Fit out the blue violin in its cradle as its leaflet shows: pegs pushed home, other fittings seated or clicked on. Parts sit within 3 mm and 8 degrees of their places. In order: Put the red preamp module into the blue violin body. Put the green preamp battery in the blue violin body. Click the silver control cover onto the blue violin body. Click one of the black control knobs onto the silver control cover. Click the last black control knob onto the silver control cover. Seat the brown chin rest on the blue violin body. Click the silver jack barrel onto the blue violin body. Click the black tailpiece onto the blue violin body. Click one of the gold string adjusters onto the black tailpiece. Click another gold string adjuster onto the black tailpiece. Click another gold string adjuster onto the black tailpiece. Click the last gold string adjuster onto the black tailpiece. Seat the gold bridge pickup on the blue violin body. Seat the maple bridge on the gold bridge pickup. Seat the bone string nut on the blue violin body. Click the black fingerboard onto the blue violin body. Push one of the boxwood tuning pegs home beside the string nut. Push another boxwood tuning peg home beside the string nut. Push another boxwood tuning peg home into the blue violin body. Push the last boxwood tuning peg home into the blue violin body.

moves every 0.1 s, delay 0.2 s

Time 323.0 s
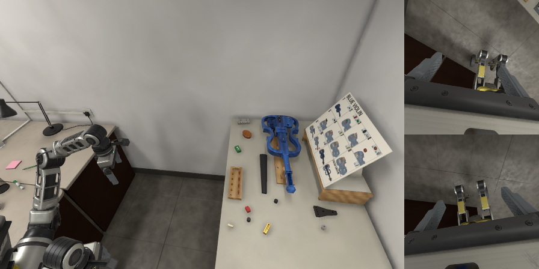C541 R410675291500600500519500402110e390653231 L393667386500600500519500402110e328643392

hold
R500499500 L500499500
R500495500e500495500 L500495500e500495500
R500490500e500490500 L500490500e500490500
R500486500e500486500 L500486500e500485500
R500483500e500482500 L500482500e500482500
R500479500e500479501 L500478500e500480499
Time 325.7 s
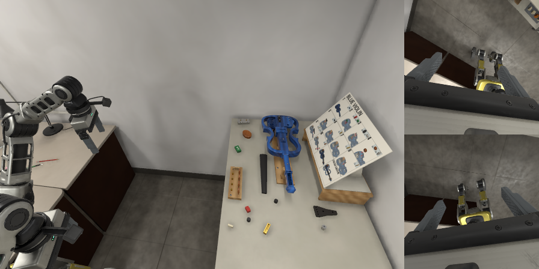C541 R410626291500600500519500402110e389604231 L392617386500600500519500402110e328594391

R500480500e500480500 L500480500e500480500
R500480500e500480500 L500481500e500480500
R500483500e501481499 L500483500e499481501
R500488500e502483497 L500487500e498483503
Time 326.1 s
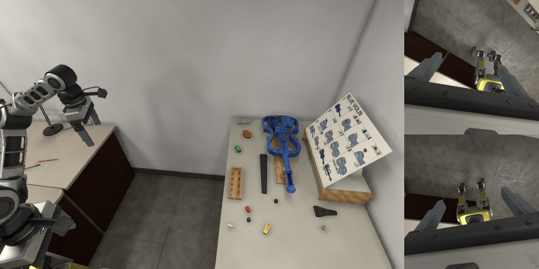C541 R410617291500600500519500402110e389595231 L392608386500600500519500402110e328585391

R500492500e501489498 L500493500e499489503
L500497500
hold
hold
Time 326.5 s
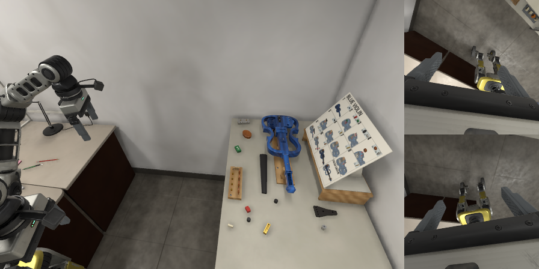C541 R410613291500600500519500402110e390591230 L392604386500600500519500402110e328580392

hold
hold
B501500505
B502500513
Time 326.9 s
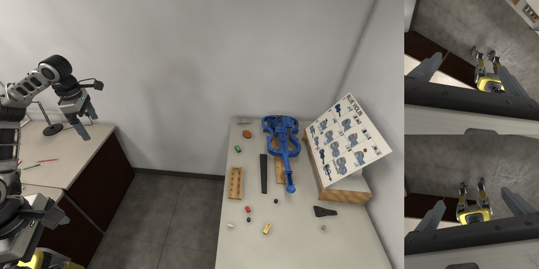C541 R410613291500600500519500402110e389591230 L392604386500600500519500402110e328580392

B504500522
R500500501 B506500530
L500500501 B508500538
B509500546
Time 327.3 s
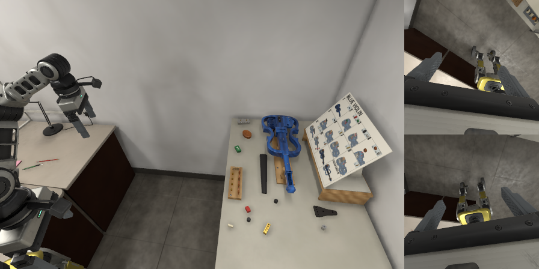C541 R411612298500600500525500403110e395591236 L388604392500600500526500403110e323580393

R500500501 L499500501 B510501553
B511501560
B512501565
R500500501 B513501570
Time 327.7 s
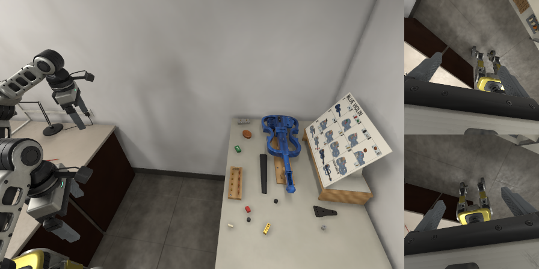C541 R413613313500600500538500408110e403591247 L377604403500600500538500408110e314580395

L500500500 B514501574
B515501577
B515501578
B515501579
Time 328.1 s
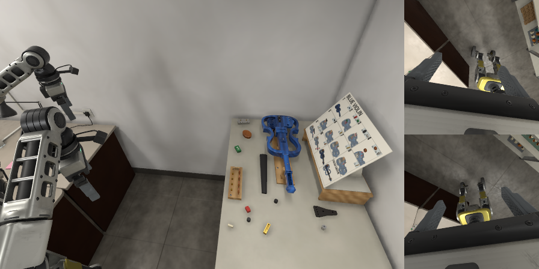C541 R410613341500600500560500420110e419591277 L353604418500600500560500420110e292580395

B515501580
B515501579
B514501576
B514501573
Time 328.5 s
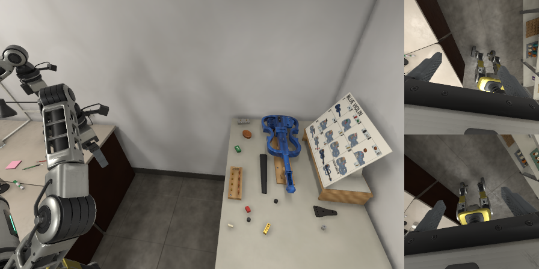C541 R403613363500600500576500435110e424591299 L330604427500600500576500435110e278580391

B513501569
B512501564
B511501559
B510500552
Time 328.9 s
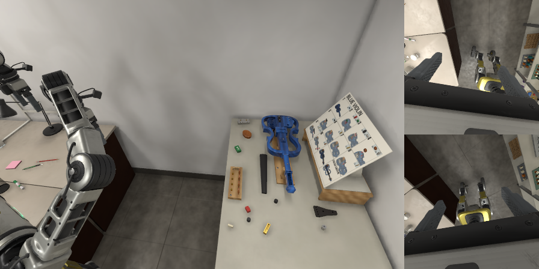C541 R388613386500600500589500455110e424591333 L302604430500600500590500456110e259580381

B508500545
R501500499 B507500537
B506500529
L501500500 B504500520
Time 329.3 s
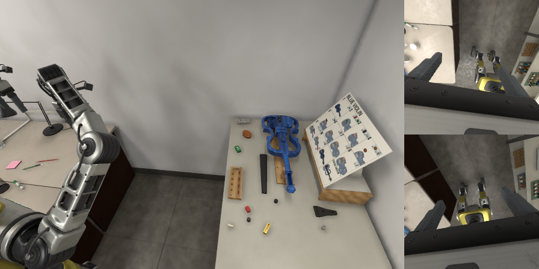C541 R378613397500600500595500469110e421591350 L286604428500600500595500469110e250580374

R501500500 B502500511
L502499500 B502500503
L501499500 B505500496
R501500500 B511500490
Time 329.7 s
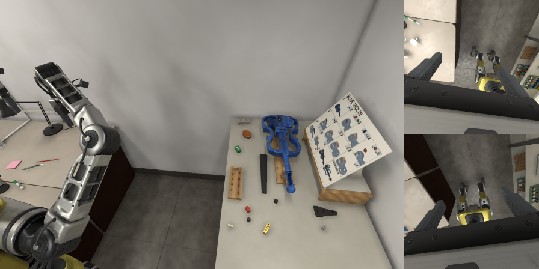C541 R374613400500600500596500472110e420591355 L282604428500600500596500473110e248580372

B518500485
B524500480
L501501501 B531499475
B537499470
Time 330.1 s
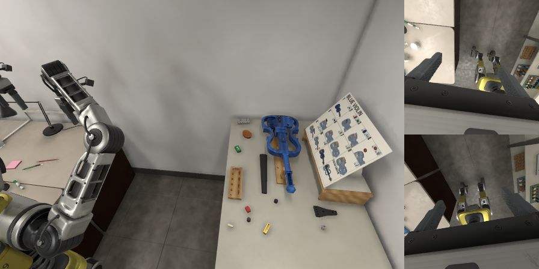C541 R381612405500600500595500468110e424591357 L289604437500600500595500469110e253580383

B542499465
B547498460
R501500500 L501500501 B552498456
B556497453
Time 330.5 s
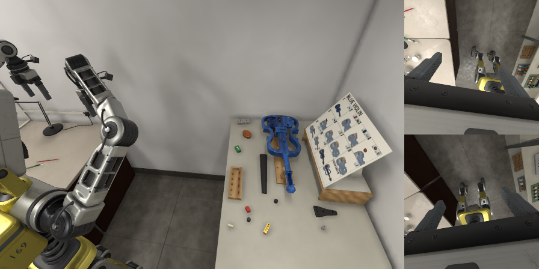C541 R396612416500600500591500458110e434591364 L309604458500600500591500459110e267580408

B559497450
B563497447
B566497444
B568496442
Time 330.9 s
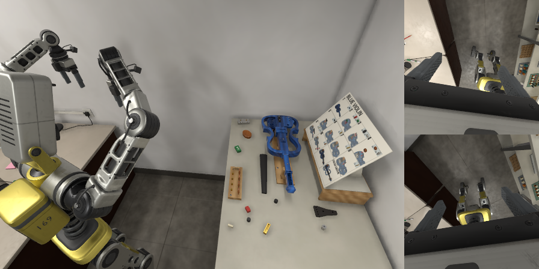C541 R422612429500600500583500445110e451591372 L342604484500600500584500445110e293580441

B569496441
B570496441
B571496440
B571496440
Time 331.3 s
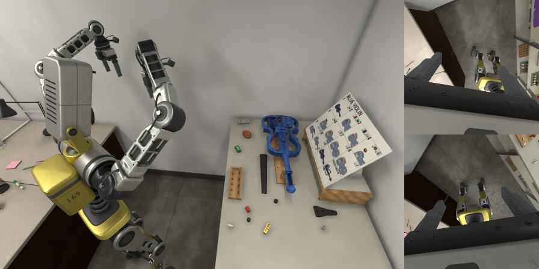C541 R453612440500600500572500430110e471591378 L385604508500600499572500431110e329580475

B570496441
L501500499 B568496442
R500500499 B566497444
B564497446
